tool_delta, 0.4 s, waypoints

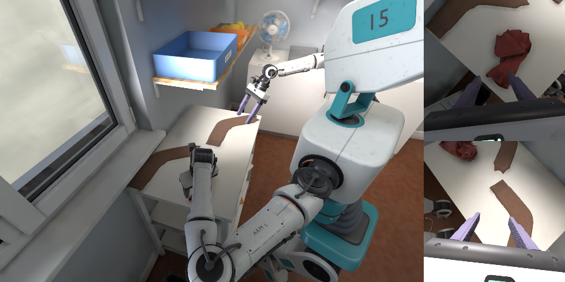R 152 643 914, -44 87 -21, -43 0 90, 79. L -80 693 494, -16 95 26, 86 1 52, 74. Base. Camera 1545, -2 66 75, 100 2 0

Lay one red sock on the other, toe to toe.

R500499500500500501500 L501503498491502529503 B500500500
